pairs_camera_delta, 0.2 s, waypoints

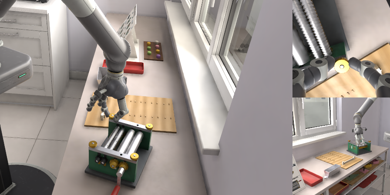R -138 69 1183, -13 84 52, -78 -41 47, 23, tips 0 -24 175, 30 98 176, 0 23 178, -30 95 176. Base. Camera 858, 10 -83 -54

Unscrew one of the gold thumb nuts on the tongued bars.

position x=+1 y=-2 z=+2 rotation rx=+0.3 ry=-0.6 rz=-0.7 grip=-15 thumb thumb_x=+0 thumb_y=+8 thumb_z=-3 index index_x=+0 index_y=+1 index_z=+0 middle middle_x=+0 middle_y=-12 middle_z=-4 ring ring_x=+0 ring_y=+0 ring_z=+0 | base forward=+0 left=+0 turn_left=+0.0
